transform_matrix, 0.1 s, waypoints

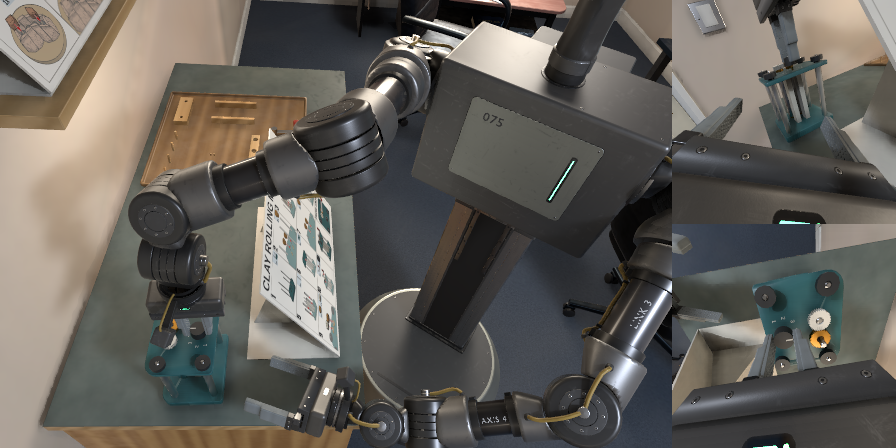R 610 -321 184, 1 0 -100, 64 -76 1, 26. L 600 -182 121, 29 -96 0, -83 -25 -50, 110. Base. Camera 808 41 920, -56 -31 -77, -56 83 7
right matrix: 0.765 0.644 0.006 0.610 0.644 -0.765 -0.001 -0.321 0.004 0.005 -1.000 0.184; gripper: 0.026
left matrix: -0.480 -0.829 0.287 0.600 -0.140 -0.250 -0.958 -0.182 0.866 -0.500 0.004 0.121; gripper: 0.110
base: 0.000 0.000 0.000

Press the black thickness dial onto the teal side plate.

right matrix: 0.759 0.651 0.000 0.610 0.651 -0.759 0.002 -0.321 0.001 -0.002 -1.000 0.182; gripper: 0.001
